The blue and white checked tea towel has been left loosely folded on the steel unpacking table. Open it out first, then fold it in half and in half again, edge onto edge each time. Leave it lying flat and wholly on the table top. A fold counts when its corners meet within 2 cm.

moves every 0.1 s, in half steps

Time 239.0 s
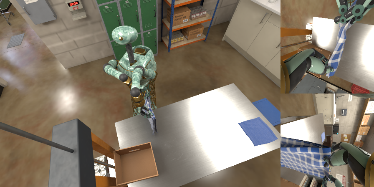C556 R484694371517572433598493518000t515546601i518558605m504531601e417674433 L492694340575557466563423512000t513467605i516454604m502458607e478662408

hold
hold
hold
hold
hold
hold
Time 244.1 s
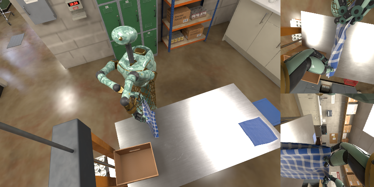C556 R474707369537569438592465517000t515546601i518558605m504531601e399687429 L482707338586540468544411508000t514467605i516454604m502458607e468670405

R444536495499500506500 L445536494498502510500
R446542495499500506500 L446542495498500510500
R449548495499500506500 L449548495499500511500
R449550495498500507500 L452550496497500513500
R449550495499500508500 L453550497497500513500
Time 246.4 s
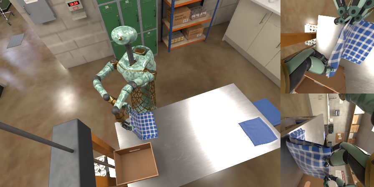C556 R448731364530571437595475518000t515546601i518558605m504531601e385703433 L457731334577554466561421511000t513467605i516454604m502458607e463686397

hold
R501496504 L504498507
R501486504e505498496 L504486507e501498494
R502472506e505484496 L506472508e501480494
R502458506e505466496 L505460509e504470492
R501448504e505458496 L503450510e505468491
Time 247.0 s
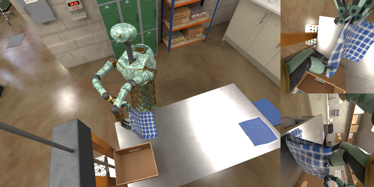C556 R448727364530571437595475518000t515546601i518558605m504531601e385698433 L457726333577554466561421511000t513467605i516454604m502458607e462681397

R501446504e505456496 L504446507e507468489
R501450504e505458496 L504450507e505468488
R501454504e503462497 L505456509e504468492
R499458506e503464497 L505460509e504468492
R499464506e503468497 L504466507e502470493
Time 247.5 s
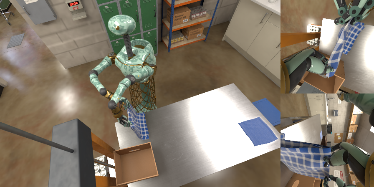C556 R448712365530571437595475518000t515546601i518558605m504531601e385685433 L457711333577554466561421511000t513467605i516454604m502458607e463668397

R501476504e505478496 L504478507e499478493
Le501498494
hold
hold
hold
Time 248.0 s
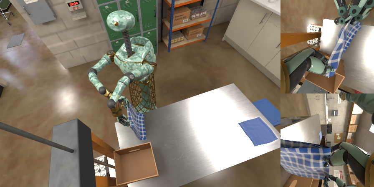C556 R448709364530571437595475518000t515546601i518558605m504531601e385682433 L457708333577554466561421511000t513467605i516454604m502458607e462664397

hold
hold
hold
hold
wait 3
R494496502498500504500 L499496508498500507500
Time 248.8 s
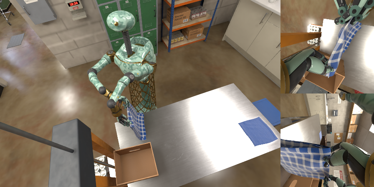C556 R448709364530571436595476518000t515546601i518558605m504531601e385682433 L457708333576555466561422511000t513467605i516454604m502458607e462664397

R488492502498500507500 L492492506496500514500
R482490500498500510500 L487490503495500519500
R476488499497498513500 L484488503495498525500
R473484496496498517500 L480486501493498529500
R471482496496498517500 L476484499491498533500
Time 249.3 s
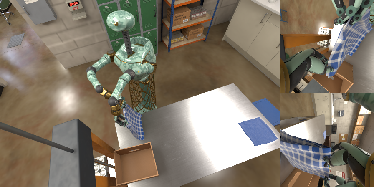C556 R441705362522572435597488520000t515546601i518558605m504531601e385678433 L450705332563569464577438515000t513467605i516454604m502458607e464659399

R468482496497498518500 L475484498493498535500
R468482496495498519500 L475484498493498535500
R469484494495498519500 L475484498491498536500
R468484496495498519500 L475484498491498536500
R468482496494498518500 L473484499493498535500
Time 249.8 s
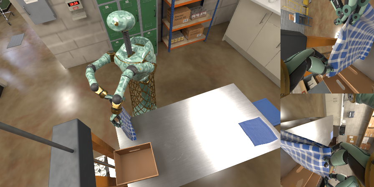C556 R432701360511573432597506522000t515546601i518558605m504531601e386672433 L442701329537584459593469521000t513467605i516454604m502458607e468652401

R468484496496498517500 L473484499493498535500
R468486496497498518500 L475486498491498536500
R468486496495498519500 L475490498491498536500
R468488496494498521500 L473492496493498535500
R469492494492498522500 L473492496491498533500
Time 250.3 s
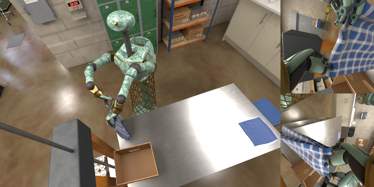C556 R422697357499571429594525524000t515546601i518558605m504531601e389668433 L433698327509588454597503524000t513467605i516454604m502458607e474647400

R469492494492498522500 L473496496490498535500
R468492496495498522500 L473496496490498535500
R469494497495498522500 L473496496490498535500
R469496497492498522500 L472498497491498536500
R466496497492496522500 L470502499491498536500
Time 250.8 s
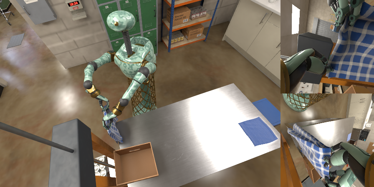C556 R412695354487565425586545524000t515546601i518558605m504531601e392665432 L423697325481582446590537525000t513467605i516454604m502458607e487649392

R465500495494498521500 L467506498490498535500
R459516495494500521500 L462518495490500535500
R456530495494500518500 L460528492490500535500
R461532496496500514500 L465528493492498528500
R469526500498500510500 L473524496494500521500
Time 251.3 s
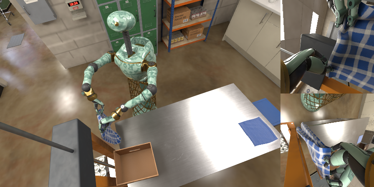C556 R401700350478559422577560523000t515546601i518558605m504531601e392667431 L413703321461569439575562522000t514467605i516454604m502458607e497676379

R480518507498500507500 L480516501494502515500
R489512509498500504500 L488510505498500510500
L494504508498500504500
hold
hold
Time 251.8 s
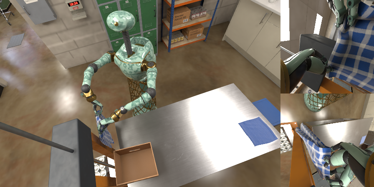C556 R399702349476558422575562523000t515546601i518558605m504531601e392668431 L411705321457566438571567521000t514467605i516454604m502458607e496685378

hold
hold
hold
L501500507
hold
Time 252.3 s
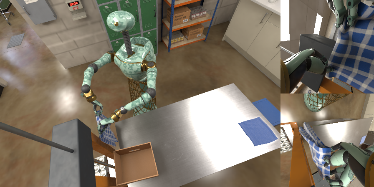C556 R399702349476558422575562523000t515546601i518558605m504531601e392668431 L411705320457566438572567521000t514467605i516454604m502458607e496685378

R501500510498500501500
hold
hold
hold
hold
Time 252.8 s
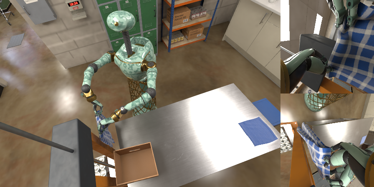C556 R399702349476557422575562522000t515546601i518558605m504531601e392668431 L411705321457566438571567521000t514467605i516454604m502458607e496685378

hold
hold
hold
hold
hold
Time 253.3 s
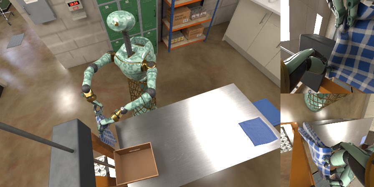C556 R399702349476557422575562522000t515546601i518558605m504531601e392668431 L411705321457566438572567521000t514467605i516454604m502458607e496685378

hold
hold
hold
hold
hold
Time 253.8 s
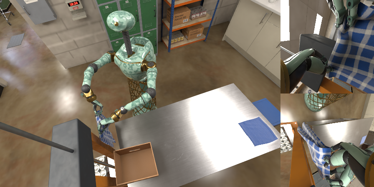C556 R399702349476557422575562522000t515546601i518558605m504531601e392668431 L411705320457566438572567521000t514467605i516454604m502458607e496685378

R502502512
R502506512e509518492 L499504506e487506500
R501516510e511530491 L499516506e487518500
R501530510e511538491 L501528504e488532502
R501542510e509548492 L501538504e490542501
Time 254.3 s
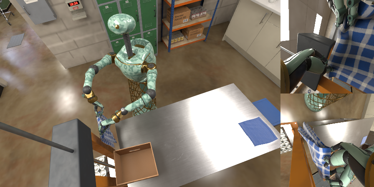C556 R399707350476557422575562523000t515546601i518558605m504531601e392672431 L411710320457566438572567521000t514467605i516454604m502458607e495689378

R502550509e506556492 L501546507e490550501
R501556510e505556493 L501554507e490558501
R501552510e505554493 L501552504e488556502
R501548510e508552494 L501548504e488552502
R501544510e509552492 L501542507e488546502
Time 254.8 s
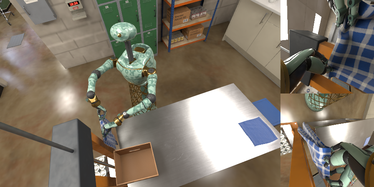C556 R399721349476557422575562523000t515546601i518558605m504531601e391686431 L411723320457566438572567521000t514467605i516454604m502458607e495703378

R501544510e509552492 L501542507e488546502
R501544510e509552492 L501542507e488546502
R499542508e509552492 L499542506e488546502
R499542508e509550492 L501542504e488546502
R502544509e509548492 L501542504e490546501
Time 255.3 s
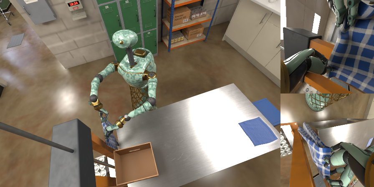C556 R399734349476557422575562522000t515546601i518558605m504531601e391698431 L411736320457566438572567521000t514467605i516454604m502458607e495715378

R502544509e509550492 L499542506e490546501
R501540510e509550492 L501538507e490544501
R501532510e512546493 L502530506e490536501
R502520509e512534490 L501520504
R502510509
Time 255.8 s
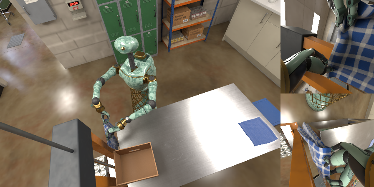C556 R399742349476557422575562523000t515546601i518558605m504531601e392708431 L411745320457566438572567521000t514467605i516454604m502458607e495725378

hold
R499502508
hold
hold
hold
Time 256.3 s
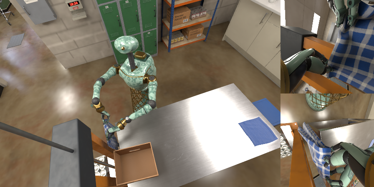C556 R399742349476557422575562522000t515546601i518558605m504531601e392709431 L411745320457566438572567521000t514467605i516454604m502458607e495725378

hold
hold
hold
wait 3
Re508510494 Le488494502
Le486484502
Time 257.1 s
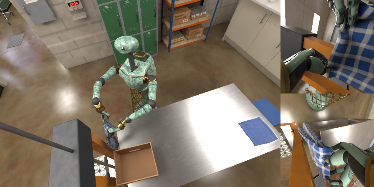C556 R399742349476557422575562522000t515546601i518558605m504531601e392709431 L411745320457566438571567521000t514467605i516454604m502458607e495724378

Le484478503
Le484482503
Le481484503
Le480482504
Le481482505
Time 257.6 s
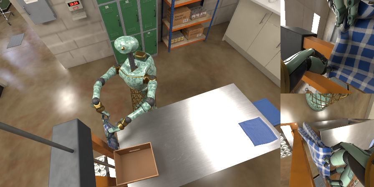C556 R399742349476557422575562522000t515546601i518558605m504531601e392709431 L411745320457565438572567521000t514467605i516454604m502458607e493717379

Le480482507
Le475482508
Le472480510
L499498508e469480510
Le465482511
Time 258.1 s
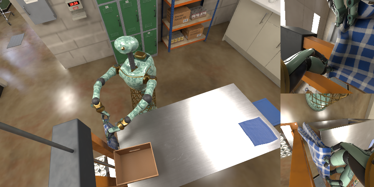C556 R399742349476557422575562522000t515546601i518558605m504531601e392709431 L411745320457565438572567521000t514467605i516454604m502458607e488709382

Le463484515
Le459488516
Le456490519
R502506509 L502504506e456498516
R503528510500500497500 L502524506502500496500e471514506
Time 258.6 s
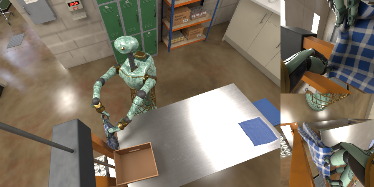C556 R399744350476557422575562523000t515546601i518558605m504531601e392709431 L411746321457566438572566521000t514467605i516454604m502458607e478703387

R506550510502500496500 L502546506502498490500
R508568509502500493500 L507564505504498486500
R512576511502500493500 L509572505506500485500
R516572513502500493500 L514570507506500485500
R526560515502500493500 L523560512504500486500
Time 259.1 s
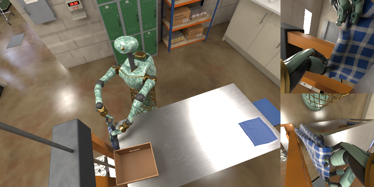C556 R402763351480560423579556524000t515547601i518558605m504531601e387717432 L413764321466573441580555524000t514467605i516454604m502458607e475711386

R544542521502500493500 L542540519502500490500
R559524527502500493500 L562522524503498495500
R571512529502500493500 L573512528502500496500
R576506528502500493500 L576508528502500496500
R577506527502498493500 L577506527502500496500
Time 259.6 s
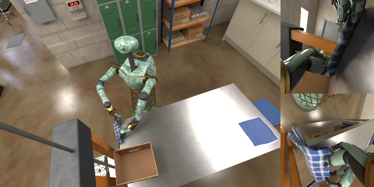C556 R420768357484563424583551524000t515547601i518558605m504531601e387716432 L431770327471576442582551525000t514467605i516454604m502458607e482705384

R577504527504498489500 L577504527
R574502527504500486500 L576502525500500497500
R573502528504500486500 L576500525502500496500
R574502529506500485500 L577500527
R574500529506500482500 L576500528500500497500
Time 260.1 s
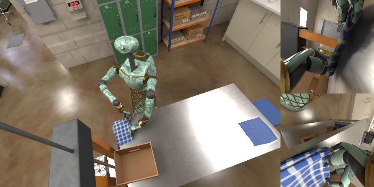C556 R441769363492568427588539526000t515547601i518558605m504531601e393714429 L453771333472577443583549525000t514467605i516454604m502458607e495699384

R573500528505498481500e521512488 L574500527502500496500
R573502528505498481500e521518488 L576500525502500493500
R573502528506500479500e521522488 L576500525502500493500
R571502526506500476500 L574500527502500493500
R573504528508500475500 L574502527502500490500
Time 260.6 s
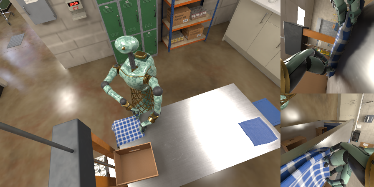C556 R462770369506572431594519528000t514547600i518558605m504531601e399716426 L474771339476579444586544526000t514467605i516454604m502458607e507695387

R573504528507500474500 L574502527502500490500
R573504528507498474500 L576500525502500490500
R569504526506498476500 L570500525504500492500
R556502524506500479500 L559500521504500492500
R542502519504500483500 L545500517502498493500
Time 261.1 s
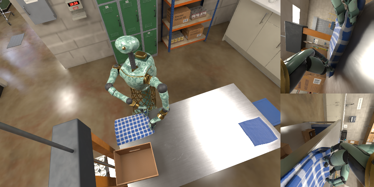C556 R481771375522573436596496529000t514547600i518558605m504531601e406720423 L494771345482582446589537527000t514467605i516454604m502458607e515693391

R530502517503500487500 L531500513501498494500
R519500513501500492500 L518500509
R509500508 L508500506
L503500503502500499500
hold
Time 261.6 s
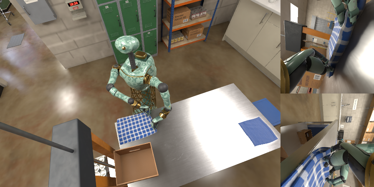C556 R485771376526573437595491529000t514547600i518558605m504531601e409722423 L497772346484583447590535528000t514467605i516454604m502458607e516692392

hold
hold
hold
L497498503
L494498499
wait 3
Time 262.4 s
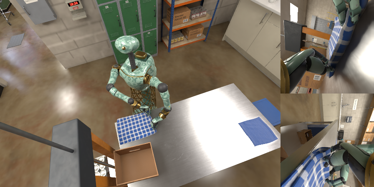C556 R485772376526573437595491529000t514547600i518558605m504531601e409722423 L497772346484583447590534527000t514467605i516454604m502458607e516692392

R491500502498500510500 L493500501495500509500
R483500498494502518500 L487502497493500519500
R476500494492502522500 L479504494491502523500
R467502491492500525500 L468506490491502523500
R456500487492500525500 L457502486496500517500
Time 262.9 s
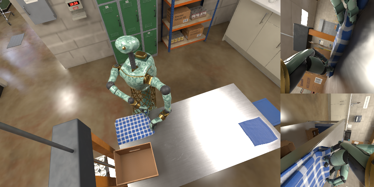C556 R480772374514573433596508528000t514547600i518558605m504531601e411715423 L492772343471576442583550524000t514467605i516454604m502458607e521699389

R448498484494500524500 L446500482496500508500
R442498481494500524500 L441498479498500504500
R442498481494500524500 L441498479
R445496481492500522500 L441498482
R449496483492500522500 L443498482498500501500
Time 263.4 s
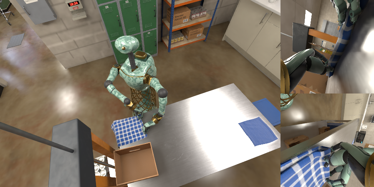C556 R464771367498570429591530528000t514547600i518558605m504531601e407712425 L476772337468574441581554524000t514467605i516454604m502458607e515701386

R457498486494502518500 L456496485
R468498490496502514500 L468498490
R483498498 L482498497
hold
R499500506
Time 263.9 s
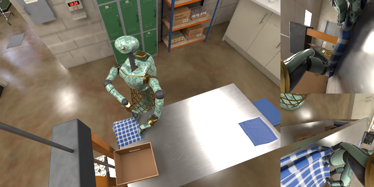C556 R456771364491567427588541526000t514547600i518558605m504531601e406711425 L468772334468574441580554524000t514467605i516454604m502458607e511702384

hold
hold
hold
hold
hold
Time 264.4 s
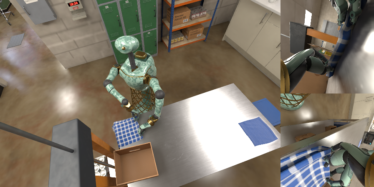C556 R456771364491567427588541526000t514547600i518558605m504531601e406711425 L469772334467574441580554524000t514467605i516454604m502458607e511702384

R499500506
hold
hold
hold
hold
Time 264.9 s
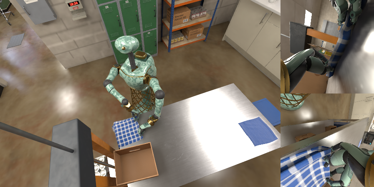C556 R456771364491567427588541526000t514547600i518558605m504531601e406711425 L469772334467574441580554524000t514467605i516454604m502458607e511702384

hold
hold
hold
R483498498498500507500 L482498497
R464498491494498515500 L463496490
